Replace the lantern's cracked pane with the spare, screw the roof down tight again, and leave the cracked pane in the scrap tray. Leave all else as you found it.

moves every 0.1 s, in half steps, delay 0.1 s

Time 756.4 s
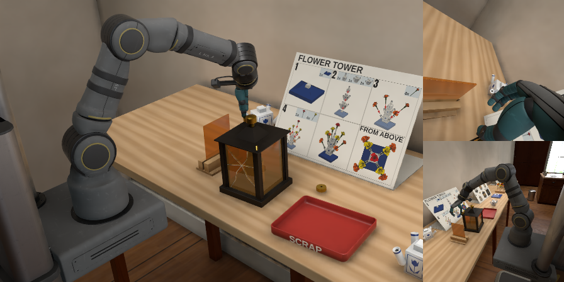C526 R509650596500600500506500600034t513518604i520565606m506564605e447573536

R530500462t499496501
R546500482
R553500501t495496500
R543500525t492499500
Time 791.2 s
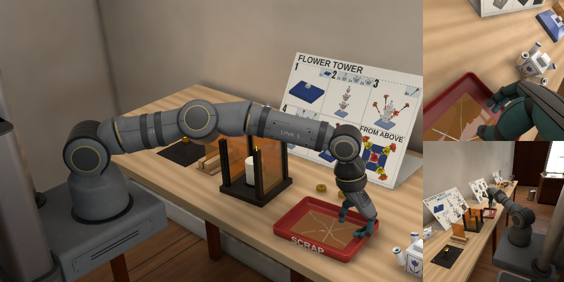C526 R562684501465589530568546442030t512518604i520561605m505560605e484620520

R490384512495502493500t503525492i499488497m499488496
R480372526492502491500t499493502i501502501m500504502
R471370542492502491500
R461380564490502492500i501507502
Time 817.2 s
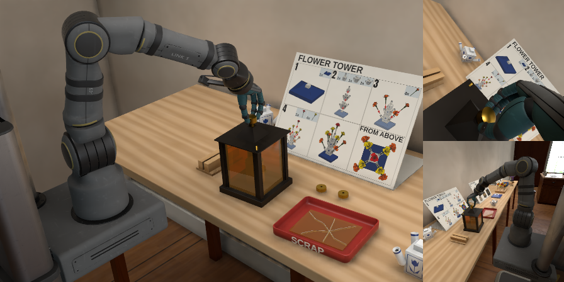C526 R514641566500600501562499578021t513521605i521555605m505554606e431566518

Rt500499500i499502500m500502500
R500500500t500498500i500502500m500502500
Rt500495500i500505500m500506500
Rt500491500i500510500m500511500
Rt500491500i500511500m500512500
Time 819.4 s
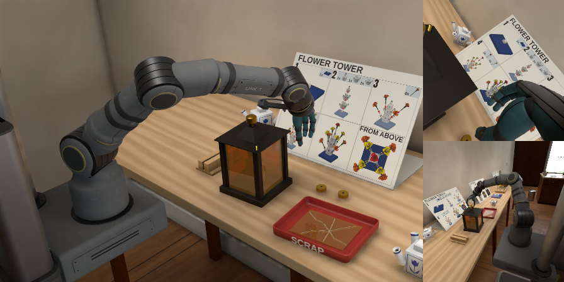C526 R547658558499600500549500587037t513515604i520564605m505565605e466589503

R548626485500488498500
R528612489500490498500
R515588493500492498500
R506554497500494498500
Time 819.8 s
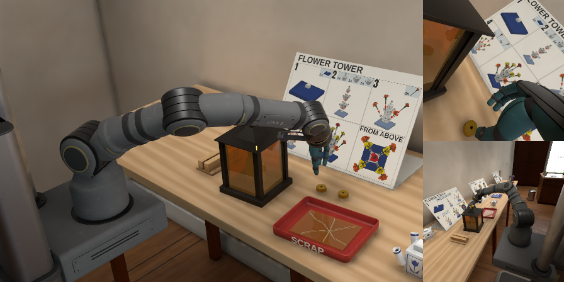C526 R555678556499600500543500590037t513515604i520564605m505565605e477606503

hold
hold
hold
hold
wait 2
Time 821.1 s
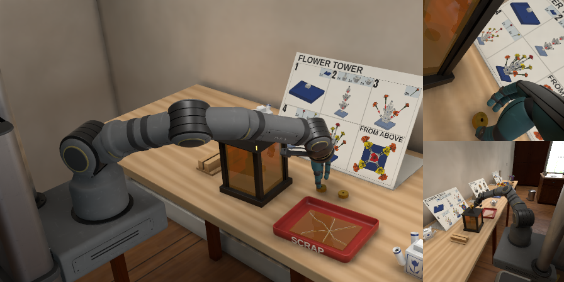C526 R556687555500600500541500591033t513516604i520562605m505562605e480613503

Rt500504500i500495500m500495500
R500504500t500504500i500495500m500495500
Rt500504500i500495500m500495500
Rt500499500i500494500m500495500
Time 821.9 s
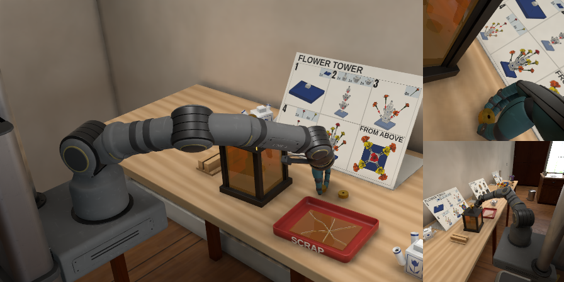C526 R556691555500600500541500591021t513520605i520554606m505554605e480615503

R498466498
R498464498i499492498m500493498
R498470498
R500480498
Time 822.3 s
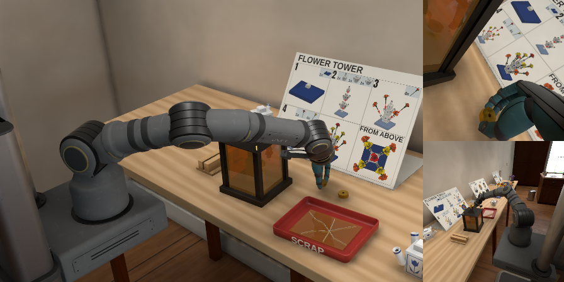C526 R556687555500600500541500591018t513523604i521554606m505555605e479613503

R500490500
hold
hold
R498474500500508500500
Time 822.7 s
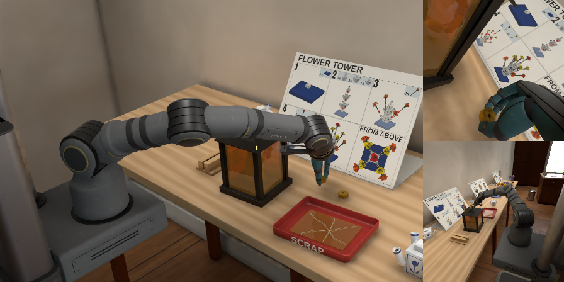C526 R556684555500600500541500591018t513523604i521554605m505554605e479611503

R496446499500514500500
R485416497500524500500
R471400497500528500500
R452392492500532500500
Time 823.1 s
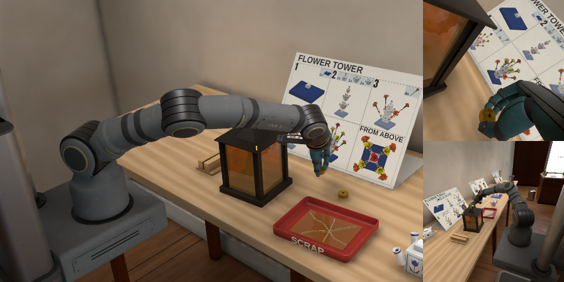C526 R555676554500600500549500587018t513523604i521554605m505554605e477606502

R435392487500534500500
R417402480500534500500
R402412477500534502500
R392426476500534502500
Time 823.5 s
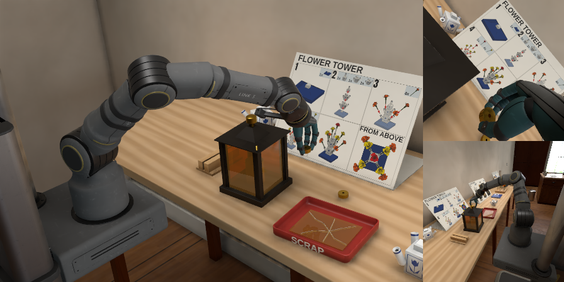C526 R544658552501600500565499576018t513523604i521554605m505554605e464587500

R390436477500534502500
R403454481500528502500
R422466483500522502500
R439474486500518502500
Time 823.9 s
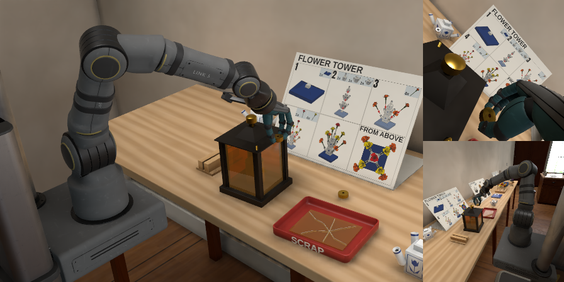C526 R526648548501600501578499563018t513523604i521554605m505554605e442571504

R447478487500516502500e427474533
R447484489498514502500e435484522
R452492490498512502500e445492502
R464498492498510502500
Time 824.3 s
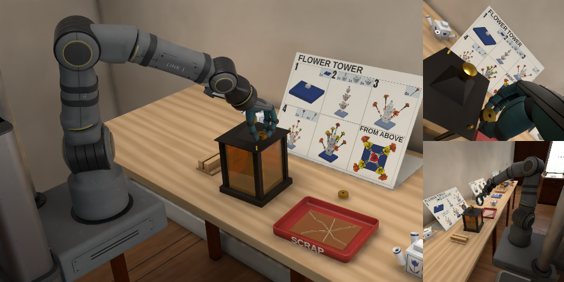C526 R517644546501600501583499555018t513523604i521553605m505554605e429566510

R481498497
hold
hold
hold
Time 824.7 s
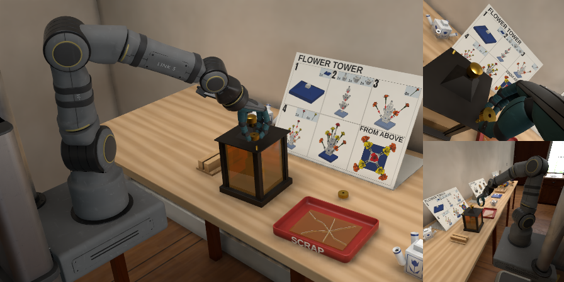C526 R513644545500600500585500552018t513523604i521553605m505554605e424566509

R502500500
R504504499
R504508499
R506512501
R506514501
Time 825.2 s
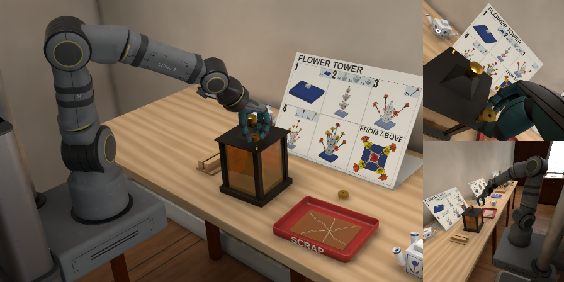C526 R514645545500600500585500552018t513523604i521553605m505554605e424566509

R506514501
R504514501
R504512501
R504510501
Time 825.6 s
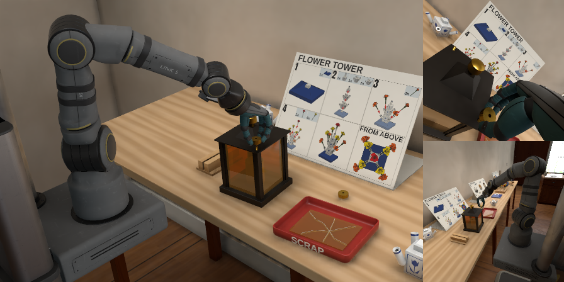C526 R514647545500600500585500552018t513523604i521553605m505554605e426566511

R504510501
R502512500
R502512500
R502510498
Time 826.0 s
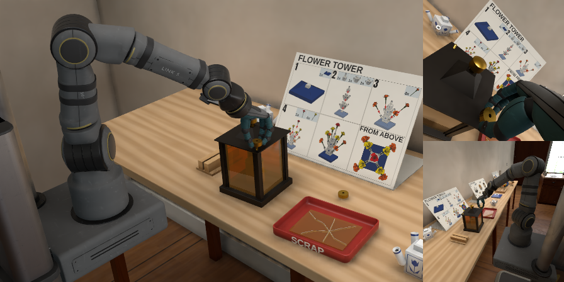C526 R515649545500600500585500552018t513523604i521553605m505554605e427566512

hold
hold
hold
Rt501512497i498494498m500495498
Rt500505499i499498499m500498499
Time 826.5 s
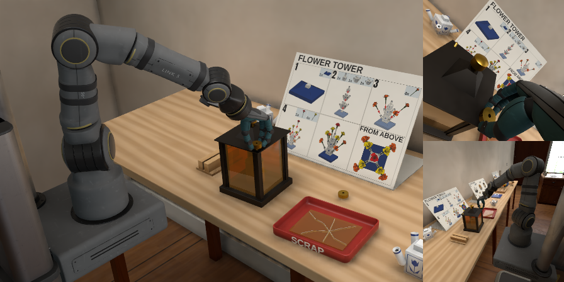C526 R515650545500600500585500552018t514523604i521553605m505554605e427566512

Rt500499500i500501500m500501500
hold
Rt500499500i500502500m500502500
Rt500498500i500502500m500503500
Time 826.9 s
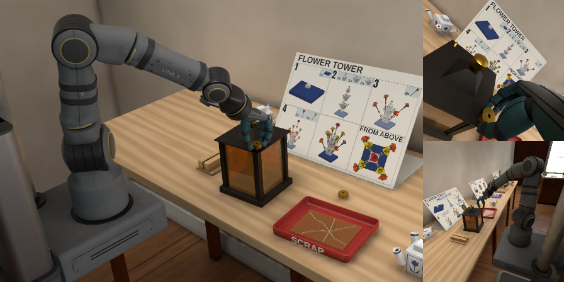C526 R515650545500600500585500552021t514521605i521555605m505555605e427566512

Rt499496500i500505500m500505500
R502502502t499491500i500509500m500508500
Rt499494500m500507500
Rt499497500
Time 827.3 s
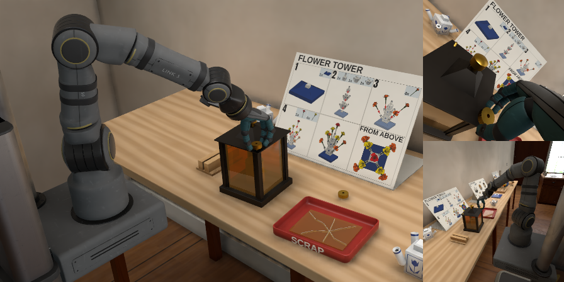C526 R515650545500600500585500552031t514516605i521560606m505560605e428566512

Ri499501500
Rt500501500
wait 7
R507502505
R510502512
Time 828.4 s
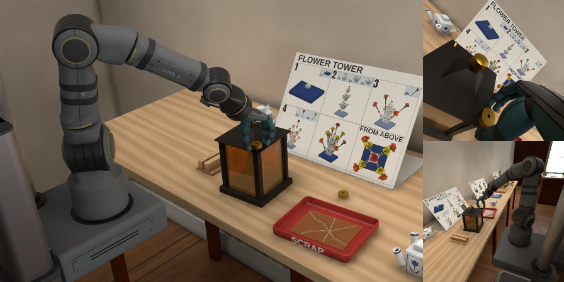C526 R515650545500600500585500552037t513514605i520564605m505564605e428566512

R511502528
R509500541
R518498546
R533498539
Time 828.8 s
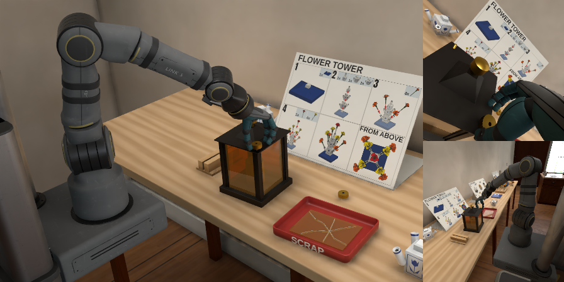C526 R516651549500600500585500552041t512511605i520564605m505564605e430566514

R546498520t500505499
R548500496t499505499
R536500471t498503499
R517500456
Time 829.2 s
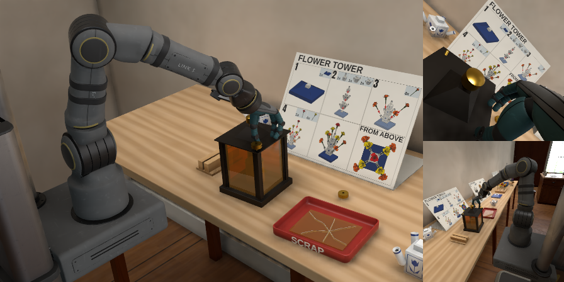C526 R522650553500600500585500552037t514515604i520564605m505564605e436568513

R492500453t498499500
R471500461
R456502481t499495501
R454502506t501495501
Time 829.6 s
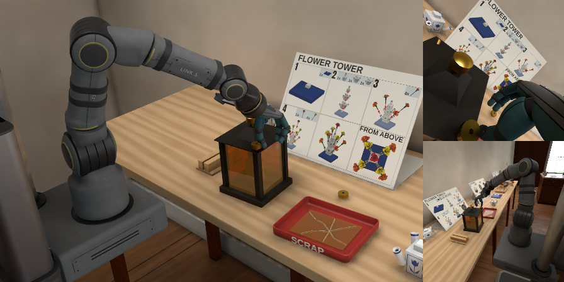C526 R523650546500600500585500552033t511519604i520564605m505564605e435568510

R465502531t502494501
R481502544t504497501
R506500548t506500501
R527500540t506503500
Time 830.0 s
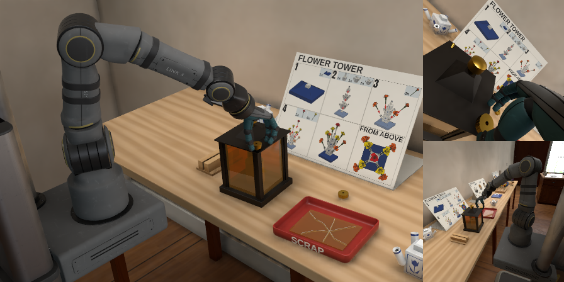C526 R517650548500600500585500552042t509509605i520564605m505564605e430566514

R542498521t505506500
R546500496t501506500
R536500473t499506500
R521502458t496504499
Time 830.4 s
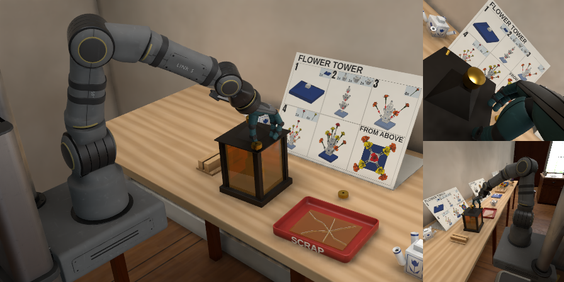C526 R521650553500600500585500552039t518512605i520564605m505564605e435567513

R498500454t494501499
R476500457t492497500
R460500479t493494501
R452500504t496491501
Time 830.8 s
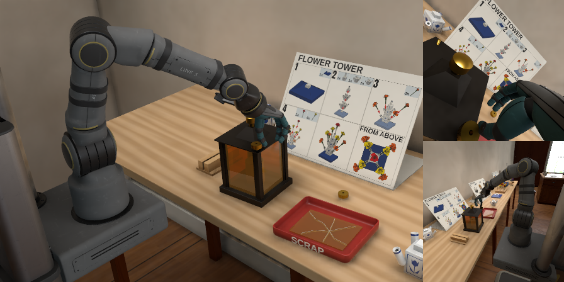C526 R523650546500600500585500552029t514522603i520564605m505564605e435568510

R462502529t500491501
R480502546t503492501
R505500550t506496500
R526500544t508501500
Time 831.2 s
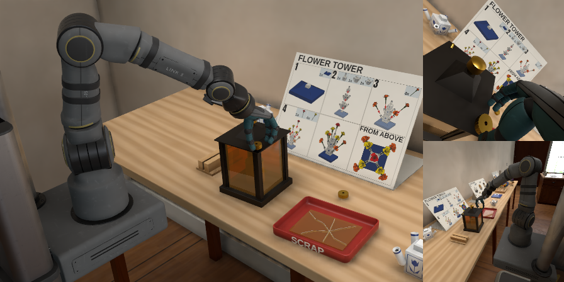C526 R517650548500600500585500552042t506510604i520564605m505564605e429566514

R543500523t507506500
R549502500t504509500
R536504473t501508500
R519502458t497506500
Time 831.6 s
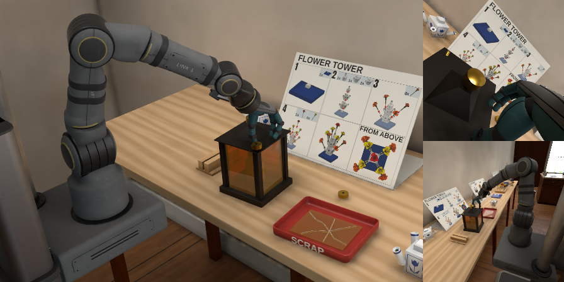C526 R522650553500600500585500552041t517510604i520564605m505564605e435567513

R492502455t496503500
R471502462t494499500
R456502481t495494501
R449504499t497489501
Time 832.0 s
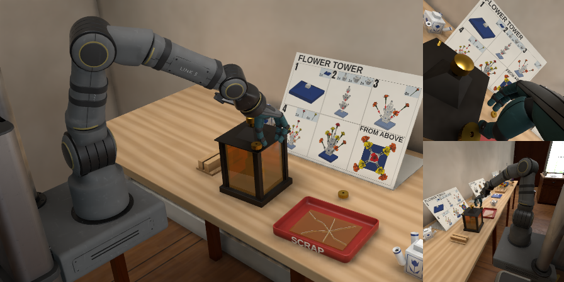C526 R523650547500600500585500552027t514524603i520564605m505564605e435568510

R454506506t501486502
R462506505t506487501
R478504500t507493501
Rt503500500
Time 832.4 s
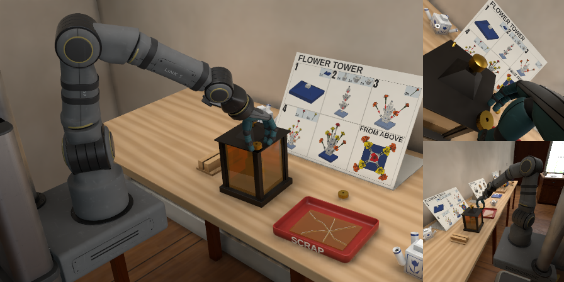C526 R515651546500600500585500552039t510512604i520564605m505564605e428566513

Rt501503500
Rt500504500
hold
hold
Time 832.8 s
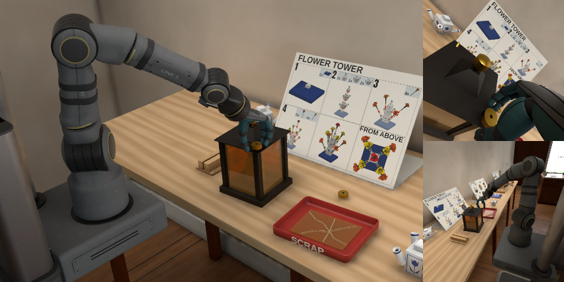C526 R514651546500600500585500552038t513513605i520564605m505564605e427566512

R509500505t500501500
R514498510
R515498526
R513498536
R519498539
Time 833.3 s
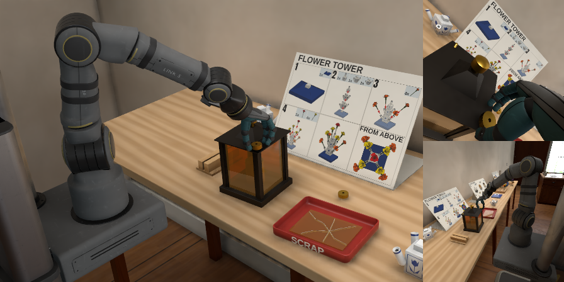C526 R516651547500600500585500552038t513514605i520564605m505564605e428566514

R533498535
R544500517t500503500
R550502497t499505500
R540502475t497505499
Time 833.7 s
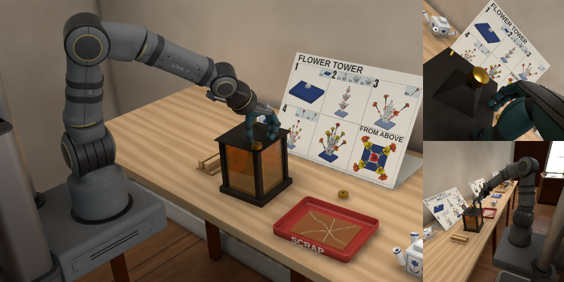C526 R519650553500600500585500552041t515511605i520564605m505564605e433567515

R527500457t495504499
R498498454t495501500
R475496460t498498500
R458498481t500498500
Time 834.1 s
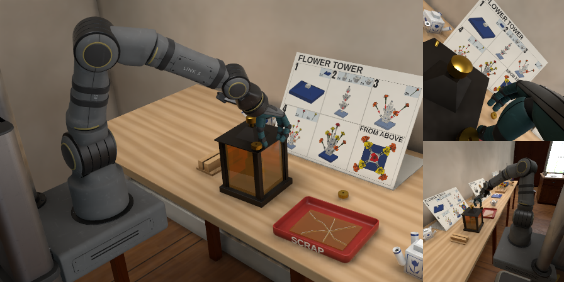C526 R524650548500600500585500552035t512517604i520564605m505564605e437568510

R456498502t501498500
R464502527t502497501e468488536
R479502542t504498501e486494535
R502502548t506500501e511500518
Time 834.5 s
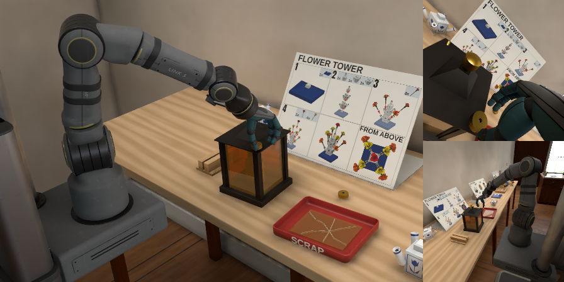C526 R518650546500600500585500552038t508514604i520564605m505564605e430566513

R524500544t507503500e532506498
R543500523t505507500e546512482
R551502501t502508499e548514475
R540502475t499507499
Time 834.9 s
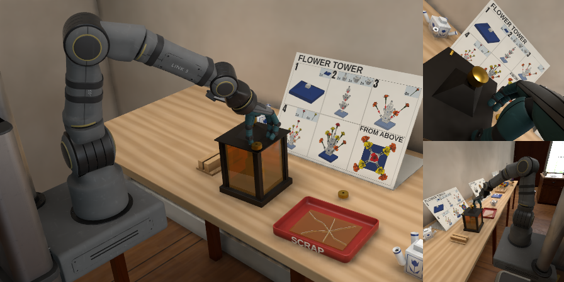C526 R519650553500600500585500552041t516510605i520564605m505564605e433567515

R523500459t496505499
R497498458t496501500
R475498464t496498500
R463500484t498497501
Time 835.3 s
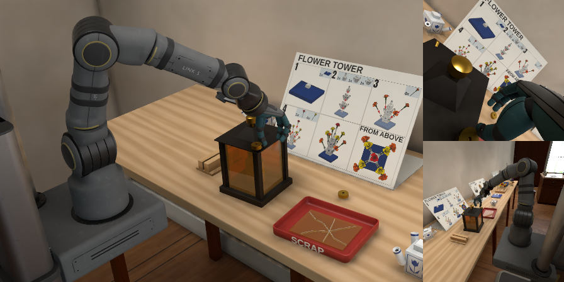C526 R524650548500600500585500552033t515518604i520564605m505564605e437568511

R456502504t499494501
R462502527t501492501
R475502543t503493501e482494538
R500500549t506496501e509500517
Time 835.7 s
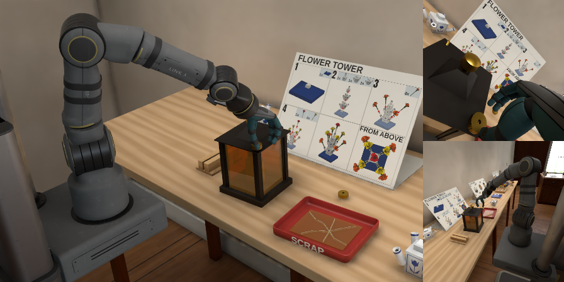C526 R518650546500600500585500552037t507515604i520564605m505564605e430566514

R524500544t507501500
R543502523t506506500
R549504501t503508500
R539504477t499509500
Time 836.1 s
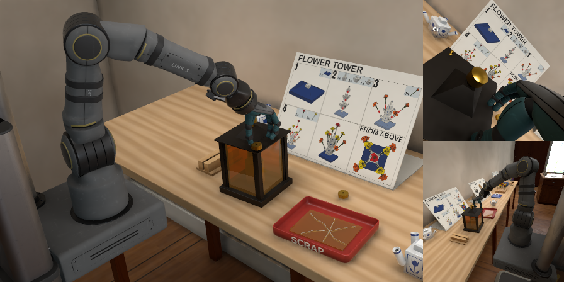C526 R519650553500600500585500552045t516507605i520564605m505564605e433567515

R523504459t496507499
R498500454t494504499
R476498457t493500500
R459498473t494497500
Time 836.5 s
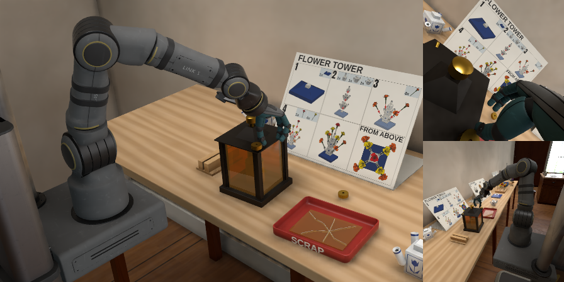C526 R524650548500600500585500552032t517519604i520564605m505564605e437568511

R448500491t496494501
R450504503t499492501
R463506507t502492501
R483504505t503495501
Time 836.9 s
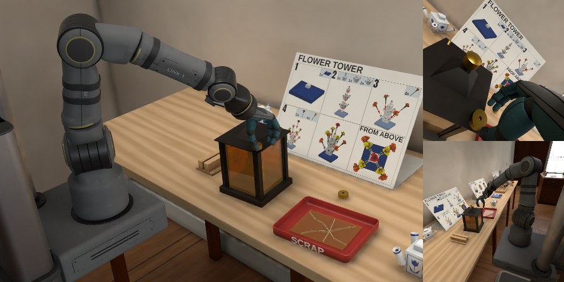C526 R517650545500600500585500552035t509517604i520564605m505564605e429566513

Rt503499500
Rt502501500
hold
hold
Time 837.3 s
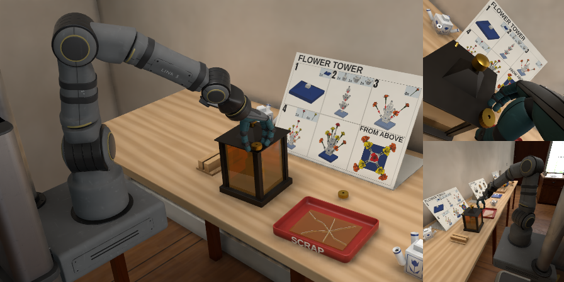C526 R515651546500600500585500552038t512513604i520564605m505564605e427566514

R506500501
R511500506
R511500518
R510500535
R515496540
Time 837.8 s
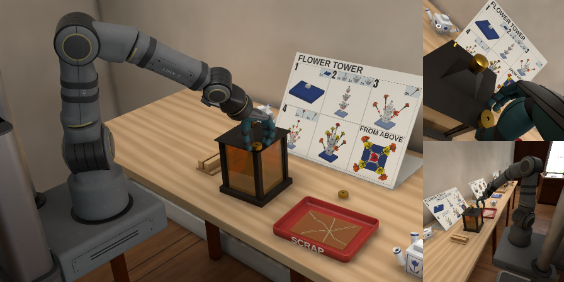C526 R516651546500600500585500552038t512514604i520564605m505564605e428566515

R527496540
R540496521t501504500
R551500501t500506500
R544502476t498507500
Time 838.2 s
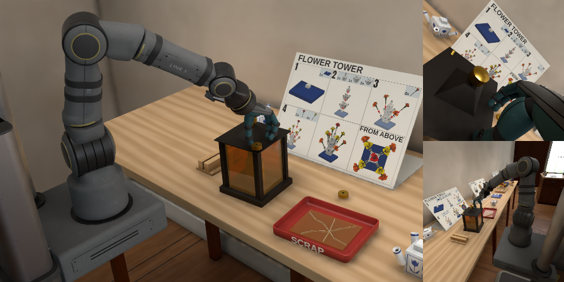C526 R519650552500600500585500552042t515509605i520564605m505564605e432566515

R529504458t495506499
R503502451t493503499
R478500457t493499500e469492499
R462498478t498497500e455486520
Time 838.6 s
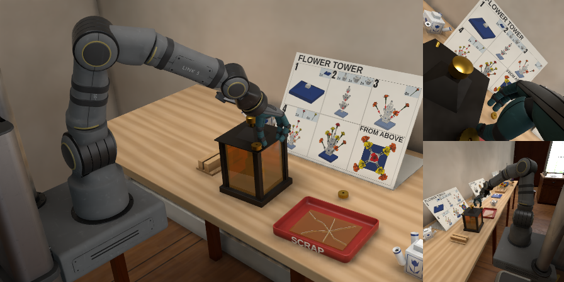C526 R524650548500600500585500552033t514518604i520564605m505564605e437568511

R456498502
R464502525t502497500
R475502541t504496501
R479504544t506498501e493498517
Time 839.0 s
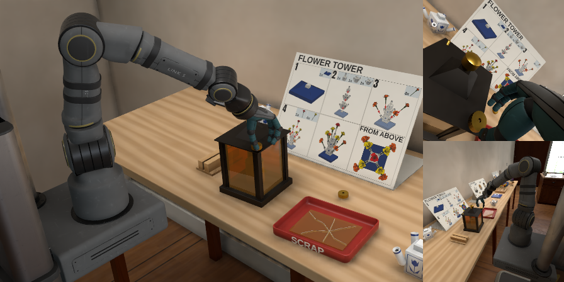C526 R518650546500600500585500552037t508515604i520564605m505564605e430566515

R480502536t507502501e493500495
R487502504t506505500
R494500467t501503500
R500502455t499501500
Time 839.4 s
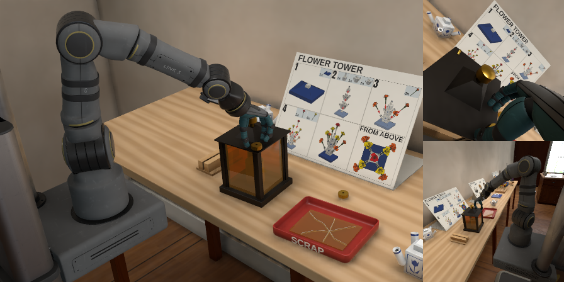C526 R514651551500600500585500552039t514513605i520564605m505564605e428566516

R502502467
hold
hold
hold
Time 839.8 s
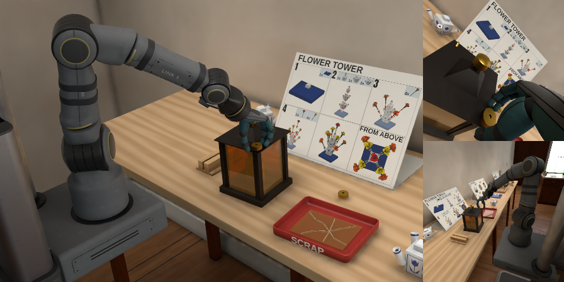C526 R514651545500600500585500552038t513514605i520564605m505564605e427566511

Rt499504500i500496500m500496500
R502498500t499510500i500490500m500490500
Rt500503500i500497500m500498500
Rt501509498i500496499m500496499
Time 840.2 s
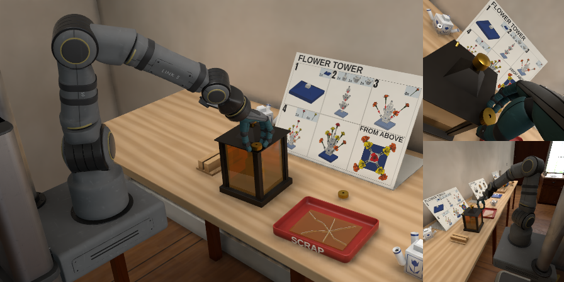C526 R514651545500600500585500552026t512519605i520558606m505559605e427566511

R502500500t500503500i500496500m500497500
Rt500504500i500495500m500495500
Rt500498500i500498500m500496500
Rt500504499i500498499m500499499
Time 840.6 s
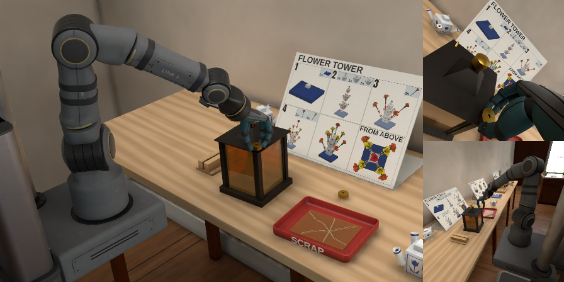C526 R515651545500600500585500552021t513521605i520556606m505555605e427566511

Rt501513496i499494498m500496498
Rt501518495i499492498m500494498
Rt501514496i499493498m500495498
hold
R502500502500506500500m499495498
R504498499500524500500
R504500499500544500500i499493498
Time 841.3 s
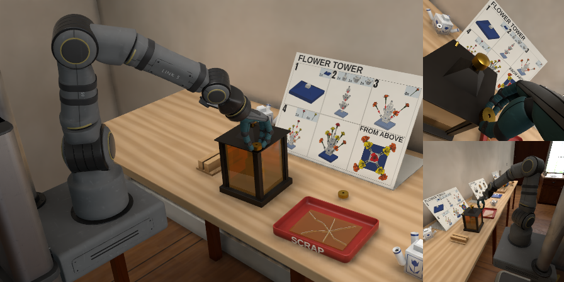C526 R514651545500600500585500552018t513524604i520555605m505555605e427566512

R504500499500558500500
R502502502500566502500t502515496i499492498
R502500502500570500500t502513496i499493498
R502500502500574500500t503515496i498492498
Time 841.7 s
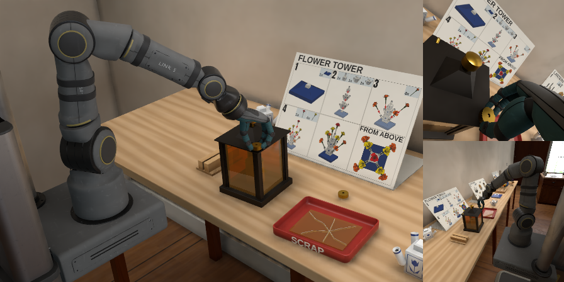C526 R514651545499600500596500526017t512524604i521555605m505553604e425565518

R502498502500576498500t504517494i498491497m500495498
R504498501500578498500t505519494i498490497m500494498
R504498501500578498500
R504498501500578498500
